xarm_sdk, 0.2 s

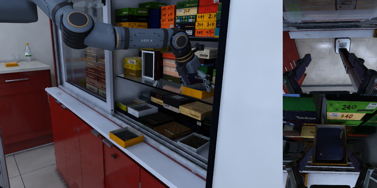R 600 -533 249, 57 0 -82, 1 -100 0, 98. L 402 337 552, 0 0 -100, 0 -100 0, 106. Camera -97 -1110 459, 57 78 -26, 81 -59 0
right.set_servo_cartesian([599.6, -532.7, 249.4, 179.8, -35.0, 0.8])
right.set_gripper_position(784)
left.set_servo_cartesian([402.2, 336.6, 552.4, -179.9, 0.1, 0.0])
left.set_gripper_position(850)

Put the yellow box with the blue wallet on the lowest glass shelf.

right.set_servo_cartesian([599.5, -533.4, 247.1, 179.6, -35.2, 0.9])
right.set_gripper_position(850)
left.set_servo_cartesian([402.2, 336.5, 552.4, -180.0, 0.0, 0.0])
